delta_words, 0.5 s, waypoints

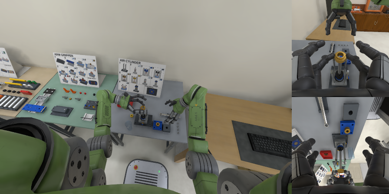R 151 643 333, -40 91 6, -14 0 -99, 119, tips 18 -68 146, 18 68 147, -18 68 147, -18 -68 147. L -21 602 360, 96 26 -14, -14 0 -99, 73, tips 18 44 147, 18 -44 147, -18 -21 147, -18 22 147. Base. Camera 822, 0 81 59, 100 0 0

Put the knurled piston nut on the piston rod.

R right 0t500500500i500500500m500500501r500501501 L right 1 down 7 tipaway 0 open 1t500500500i500500500m500508497r500492498 B500500500
